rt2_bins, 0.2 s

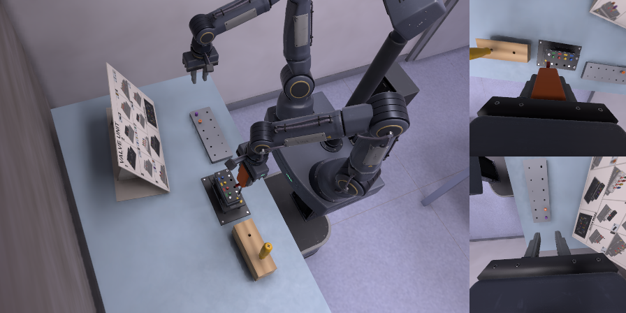R 383 -337 282, 0 0 -100, 100 -1 0, 29. L 386 60 258, 6 0 -100, 4 -100 1, 43. Base. Camera 773 490 1349, -30 -40 -86, -90 42 12

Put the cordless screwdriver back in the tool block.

0 128 128 128 128 128 128 187 128 128 128 128 128 128 181 128 128 128
